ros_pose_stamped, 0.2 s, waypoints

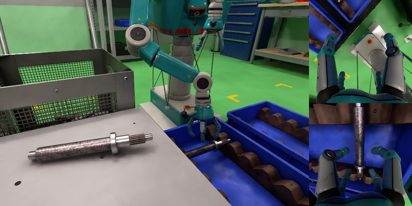R 511 -223 317, 23 0 -97, -68 71 -16, 69, tips 0 -41 123, 41 0 123, 0 41 123, -41 0 123. L 287 -42 610, 0 0 -100, 0 -100 0, 126, tips 0 73 123, 73 0 123, 0 -73 123, -73 0 123. Camera 936 -657 745, -80 40 -45, 44 90 1
right_pose: {position: {x: 0.5115, y: -0.2232, z: 0.3171}, orientation: {x: -0.378, y: 0.919, z: -0.044, w: 0.104}}
right_gripper: {position: 0.0685}
right_thumb: {thumb_x: 0.0000, thumb_y: -0.0414, thumb_z: 0.1229}
right_index: {index_x: 0.0407, index_y: 0.0000, index_z: 0.1229}
right_middle: {middle_x: 0.0000, middle_y: 0.0405, middle_z: 0.1230}
right_ring: {ring_x: -0.0413, ring_y: 0.0000, ring_z: 0.1231}
left_pose: {position: {x: 0.2869, y: -0.0421, z: 0.6101}, orientation: {x: 1.000, y: 0.000, z: 0.000, w: 0.001}}
left_gripper: {position: 0.1261}
left_thumb: {thumb_x: 0.0000, thumb_y: 0.0727, thumb_z: 0.1231}
left_index: {index_x: 0.0728, index_y: 0.0000, index_z: 0.1231}
left_middle: {middle_x: 0.0000, middle_y: -0.0728, middle_z: 0.1231}
left_ring: {ring_x: -0.0728, ring_y: 0.0000, ring_z: 0.1231}

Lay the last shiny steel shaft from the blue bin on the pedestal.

right_pose: {position: {x: 0.5145, y: -0.2222, z: 0.3066}, orientation: {x: -0.377, y: 0.919, z: -0.044, w: 0.104}}
right_gripper: {position: 0.0678}
right_thumb: {thumb_x: 0.0000, thumb_y: -0.0415, thumb_z: 0.1227}
right_index: {index_x: 0.0404, index_y: 0.0000, index_z: 0.1229}
right_middle: {middle_x: 0.0000, middle_y: 0.0403, middle_z: 0.1230}
right_ring: {ring_x: -0.0407, ring_y: 0.0000, ring_z: 0.1231}
